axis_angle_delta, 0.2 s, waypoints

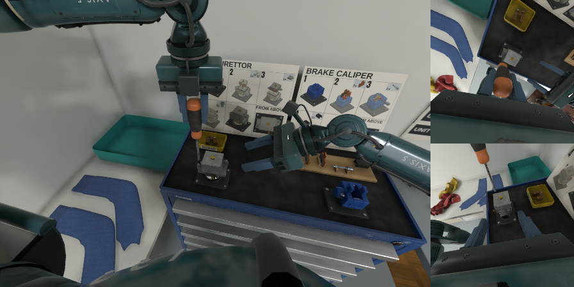R 432 15 125, -3 83 -56, 100 3 0, 66. L 412 145 237, 2 1 -100, 24 -97 -1, 29. Base. Head 15 44. Camera 109 21 471, 69 18 -70, 25 -97 0

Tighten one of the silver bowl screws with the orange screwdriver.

right position: 0.0 0.0 0.0
left position: 0.1 0.0 0.0; rotation: -0.01 -0.02 1.00 30.0; gripper: 0.0
base: 0.0 0.0 0.0
